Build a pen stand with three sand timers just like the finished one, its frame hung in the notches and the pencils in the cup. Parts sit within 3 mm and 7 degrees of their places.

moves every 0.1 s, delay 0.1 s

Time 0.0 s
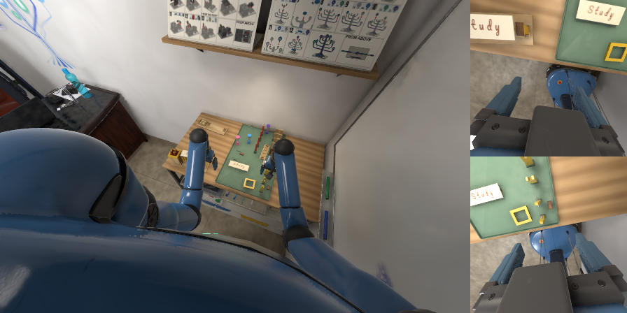C557 R549685340500600500593500463094e554650264 L464690359500600500593500463094e458657284 E522556

hold
E500490
E500465
E500431
E500403
E500390
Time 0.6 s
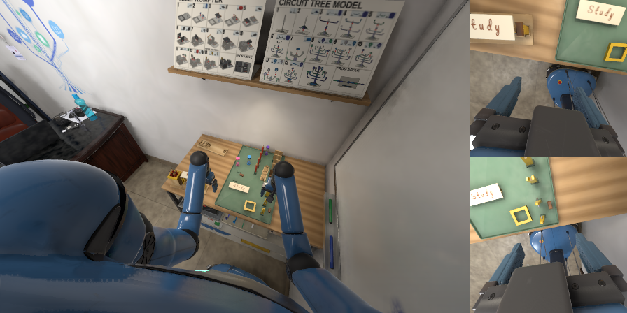C543 R549689338500600500593500463094e554654262 L464695357500600500593500463094e458661282 E522543

E500397
E500423
hold
hold
hold
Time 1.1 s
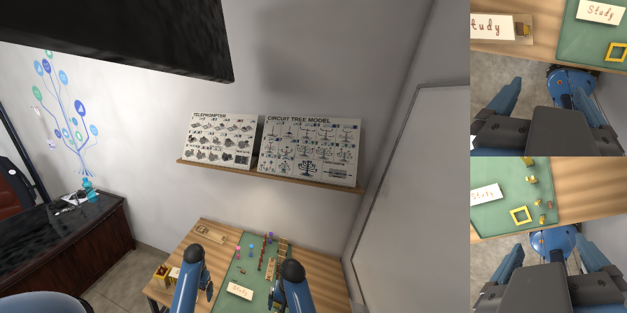C521 R549697338500600500593500463094e554662261 L464702357500600500593500463094e458669281 E522520

hold
hold
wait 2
R508500501503500500500 L501499502505501500500
R517500502506500500500 L501498504509502499500
R531501501505500500500 L504495507509504498500
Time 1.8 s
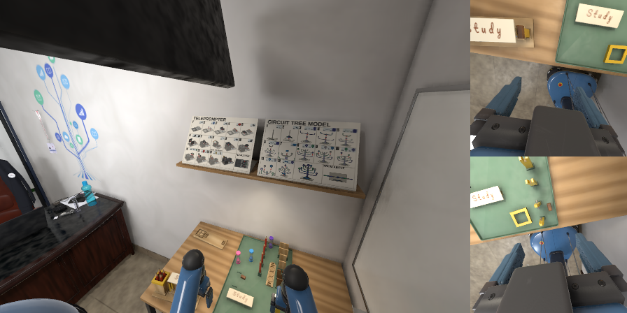C521 R552697338500600504593502463094e555663259 L465702358501600507592502461094e458670278 E522520

R542502499503500500500 L507491511508508498460
R549503497503500499500 L511488516507512498460
R551504494503500498500 L514486520506515497460
R549504488503500498500 L515485522505517496460
R545503481504500498500 L514484521505517496460
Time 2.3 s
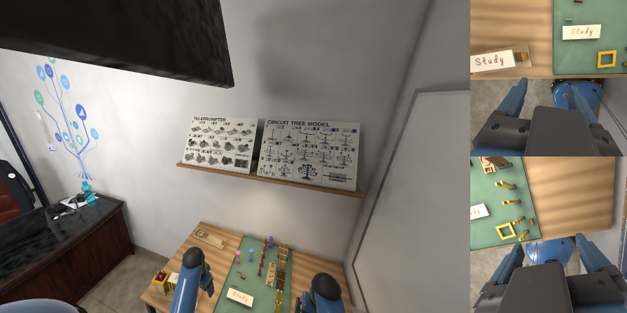C520 R578699335501599510593503463094e563665254 L470696367509598518581503441059e458669283 E522520

R536504472504500497500 L514483520504516495467
R525504464 L514484519504516495500
R512504456500501498500 L513485518503515494500
R502504451499501499500 L512486516503514494500
R494504449498500500500 L509489513502511496500
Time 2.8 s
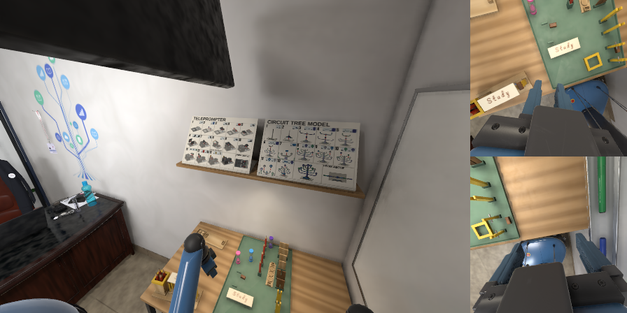C520 R589701315504599514593501462094e561670236 L478687377525595519560501420026e459665294 E522520

R489503450498500500500 L506493509501507497500
R486503450498500500500 L504496504
R484503450498500500500 L501498500500501499500
R483502451498500500500
R483502452498500501500
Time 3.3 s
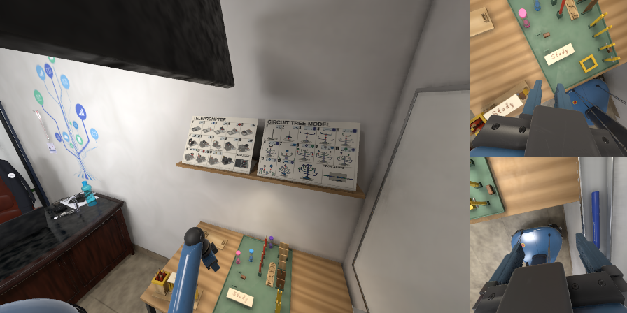C520 R582703287504599511593500463094e552670210 L480685380529594518554500416026e459664297 E522520

R483502452497500502500 L500500500
R482502452495500502500
R483502454494500502500
R484502457495500502500
R488501467496500501500
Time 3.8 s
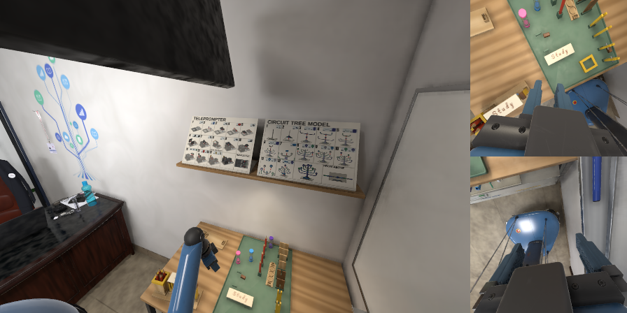C520 R572704262501600503593500463094e543664187 L480685380529594518555500416026e459664297 E522520

R492500477496500501500
R496500489
R499501497
hold
hold
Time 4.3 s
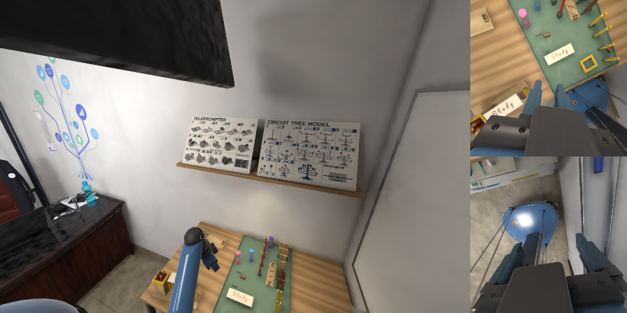C520 R570704255500600500593500463094e541661183 L480685380529594518555500416026e459664297 E522520

hold
R500503500e500503500 L500503499e500504499
R500509500e500509500 L500509500e500510499
R500515500e500516500 L500516500e500516500
R500520500e500519499 L500521500e500520499
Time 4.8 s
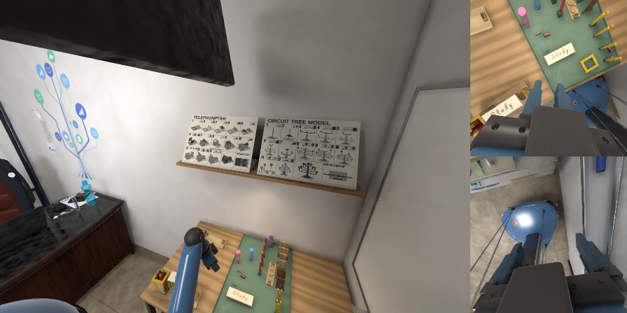C520 R570704256500600500593500463094e541661183 L480686380529594518555500416026e459664297 E522520

R500525500e500520498 L500525500e500521498
R500525500e500520499 L500524500e500521498
R500521500e500520500 L500521500e500521499
R500519500e500520500 L500519500e500520500
R500518500e500520500 L500518500e500520500
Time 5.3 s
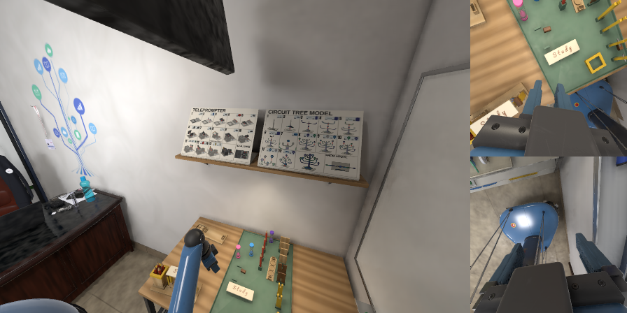C520 R570706256500600500593500463094e541660183 L480687380529594518555500416026e459663296 E522520

R500519500e500520500 L500519500e500520500
R500519500e500520500 L500519500e500520500
R500519500e500520500 L500519500e500520500
R500520500e500520499 L500520500e500520500
R500520500e500520499 L500520500e500520499
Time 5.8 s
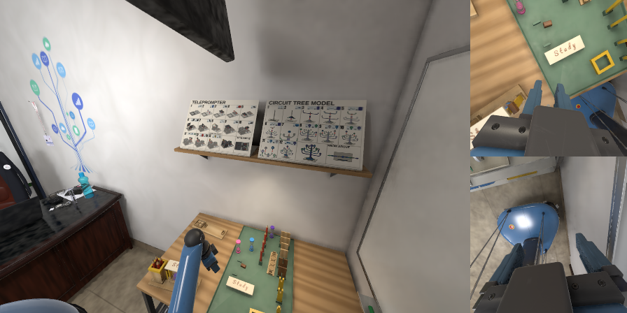C520 R570706256500600500593500463094e541660183 L480687380529594518555500416026e459663296 E522520

R500519500e500520500 L500519500e500520500
R500519500e500520500 L500519500e500520500
R500518500e500520500 L500518500e500520500
R500513500e500520501 L500513500e500519502
R500506500e500513501 L500506500e500511502
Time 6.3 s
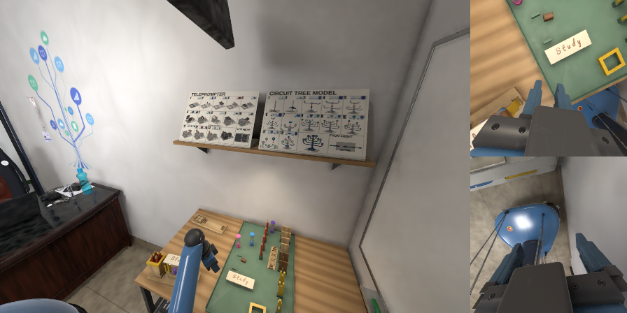C520 R570704256500600500593500463094e541661183 L480686380529594518555500416026e459664296 E522520

hold
hold
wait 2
L500500500
B500502497
B499506489
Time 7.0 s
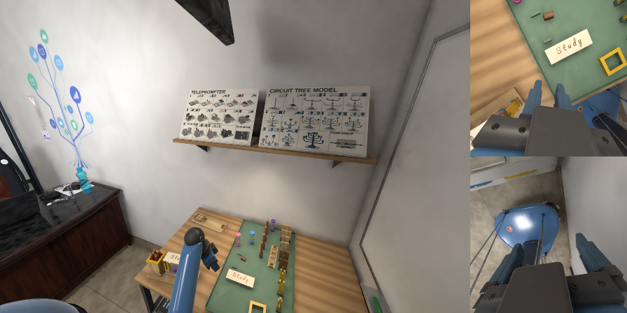C520 R570704256500600500593500463094e541661183 L480685380529594518555500416026e459664297 E522520

B498512478
B498518468
B498524460
B497529451
B497533443
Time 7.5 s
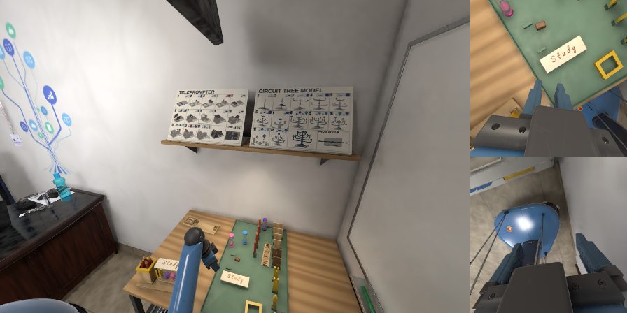C520 R570704256500600500593500463094e538661183 L480685380529594518555500416026e458664298 E522520

B498536436
B498539431
B497542426
B497544423
B497545421
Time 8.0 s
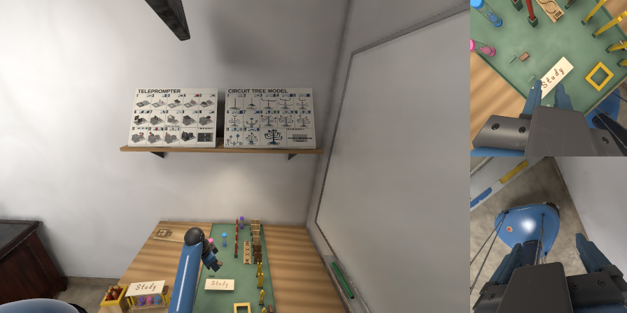C520 R570704256500600500593500463094e537661183 L480685380529594518555500416026e458664299 E522520

B497545421
R500500500 B497544422
B497543425
B497541429
B498538433
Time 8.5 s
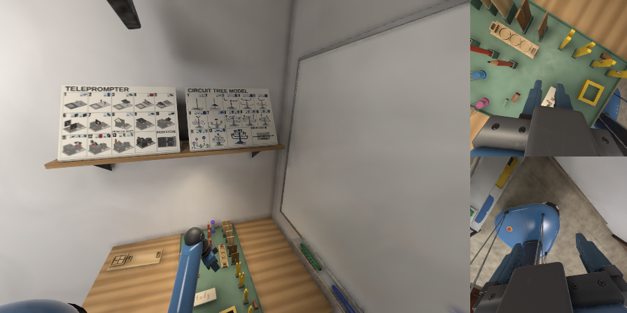C520 R570704256500600500593500463094e538661182 L480685380529594518555500416026e459664299 E522520

B498534439
B497530446
B497526454
B498521464
B498515473
